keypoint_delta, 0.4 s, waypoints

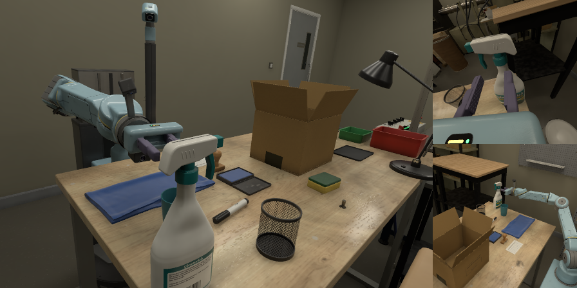R -84 154 398, 59 8 -81, -81 -1 -59, 38. Base. Camera 379, 2 31 95, 100 -7 0

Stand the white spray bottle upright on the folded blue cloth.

R504504490499489497498490498 B500500500
